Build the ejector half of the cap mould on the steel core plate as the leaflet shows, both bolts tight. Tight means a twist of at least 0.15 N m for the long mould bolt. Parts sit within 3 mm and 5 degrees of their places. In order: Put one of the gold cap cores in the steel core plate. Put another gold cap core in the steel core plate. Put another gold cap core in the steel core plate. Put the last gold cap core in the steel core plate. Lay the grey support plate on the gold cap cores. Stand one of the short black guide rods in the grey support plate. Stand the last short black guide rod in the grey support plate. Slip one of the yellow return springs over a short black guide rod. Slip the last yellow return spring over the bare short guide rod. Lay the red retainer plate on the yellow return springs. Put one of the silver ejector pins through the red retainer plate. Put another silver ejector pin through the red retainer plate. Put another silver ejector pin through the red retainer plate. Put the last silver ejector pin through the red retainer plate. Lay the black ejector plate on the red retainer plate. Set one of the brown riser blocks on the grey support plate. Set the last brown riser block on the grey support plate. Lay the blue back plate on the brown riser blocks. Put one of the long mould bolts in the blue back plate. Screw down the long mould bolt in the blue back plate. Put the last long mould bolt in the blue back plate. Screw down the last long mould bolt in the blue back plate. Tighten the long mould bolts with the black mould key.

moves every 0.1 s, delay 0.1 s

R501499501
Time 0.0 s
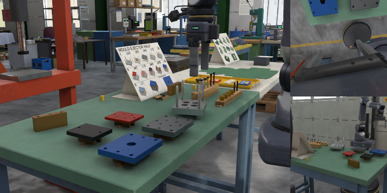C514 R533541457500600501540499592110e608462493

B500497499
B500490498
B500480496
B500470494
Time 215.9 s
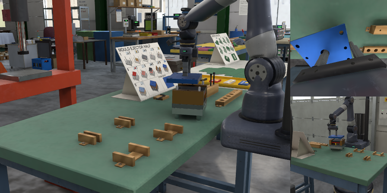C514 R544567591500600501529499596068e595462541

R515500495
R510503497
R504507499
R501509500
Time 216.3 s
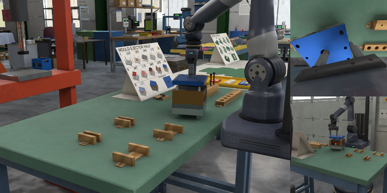C514 R549570589500600501529499596068e597461538

R500509500
R501507499
R500504499
hold
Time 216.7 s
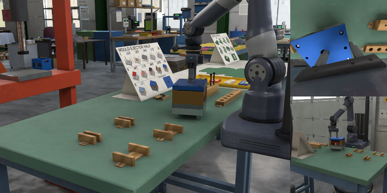C514 R549574589500600501529499596068e595462541

hold
R501500500500500500514
R501500500500500500510
hold
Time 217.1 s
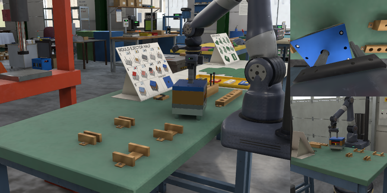C514 R549575589500600501529499596077e595462541

hold
R500499500
R500492500
R501485501
R505482509
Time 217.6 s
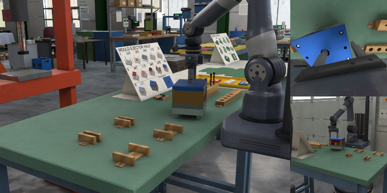C514 R549573589500600501529499596078e595461541

R509482520500500500460
R515487533500499500460
R519492543500499500460
R520496547500499499460
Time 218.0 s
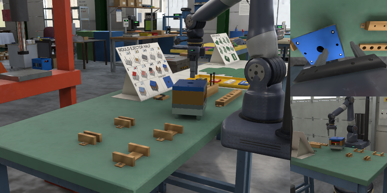C514 R553566597500600501529499596069e597461541

R520499546500499499468
R520500546500499500500
R521501547500498500500
R520501546
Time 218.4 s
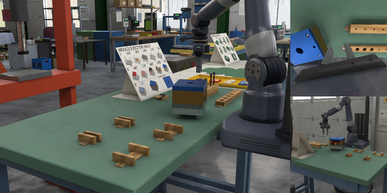C514 R562566618500600500527500596033e595464552

R521502547501499499500
R521503546501499500500
R520503545501499500500
R520503546501499500500
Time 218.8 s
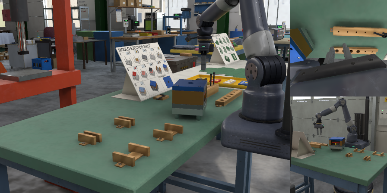C514 R572567637500600499525500597028e595468565

R520504546
R520505546500499499500
R520506546500498499500
R520509545
